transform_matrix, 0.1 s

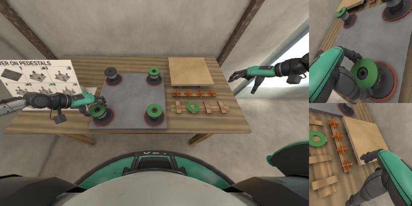R 463 -465 156, 0 0 -100, 71 70 0, 96, tips 15 -12 123, 24 106 124, 6 106 126, -10 40 66, -21 39 59. L 351 307 94, 1 0 -100, -70 71 -1, 75, tips 15 -6 124, 23 -98 127, 6 -96 125, -10 -43 56, -22 -42 51. Base. Head 0 55. Camera 96 0 576, 52 0 -85, 0 -100 0
right matrix: -0.705 0.709 0.000 0.463 0.709 0.705 0.003 -0.465 0.002 0.002 -1.000 0.156; gripper: 0.096; thumb: 0.015 -0.012 0.123; index: 0.024 0.106 0.124; middle: 0.006 0.106 0.126; ring: -0.010 0.040 0.066; little: -0.021 0.039 0.059
left matrix: -0.710 -0.704 0.008 0.351 -0.704 0.710 -0.003 0.307 -0.004 -0.008 -1.000 0.094; gripper: 0.075; thumb: 0.015 -0.006 0.124; index: 0.023 -0.098 0.127; middle: 0.006 -0.096 0.125; ring: -0.010 -0.043 0.056; little: -0.022 -0.042 0.051
base: 0.000 0.000 0.000
head: 0.000 0.959

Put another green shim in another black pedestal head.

right matrix: -0.705 0.709 -0.001 0.464 0.709 0.705 0.003 -0.465 0.002 0.002 -1.000 0.155; middle: 0.006 0.107 0.126; ring: -0.010 0.040 0.065
left matrix: -0.710 -0.704 0.005 0.350 -0.704 0.710 -0.002 0.308 -0.002 -0.005 -1.000 0.092; gripper: 0.077; thumb: 0.015 -0.005 0.124; index: 0.023 -0.100 0.126; middle: 0.006 -0.097 0.125; little: -0.021 -0.042 0.051
